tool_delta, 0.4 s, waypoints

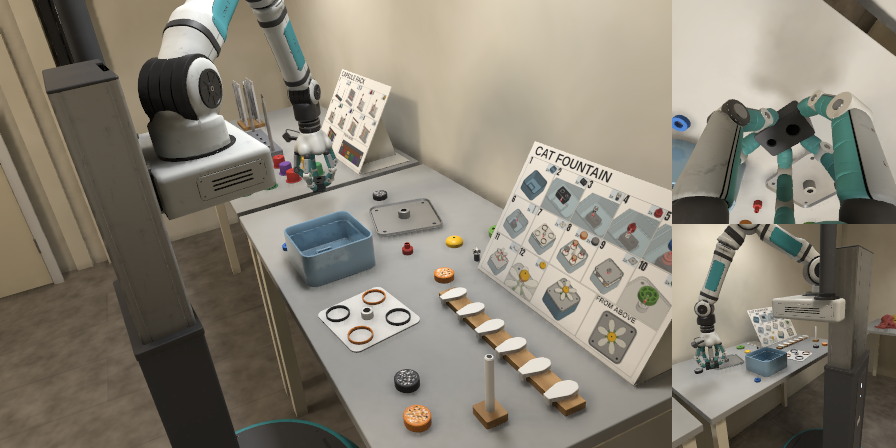R -131 581 1433, 0 100 1, 100 0 -7, 36, tips 0 -23 146, 35 -11 146, 15 23 146, -15 23 145, -34 -11 146. Base. Camera 686, -6 45 89, 99 14 0

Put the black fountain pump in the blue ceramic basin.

R426513456501499484485t500515492i477507490m493481490r508482491l523506490
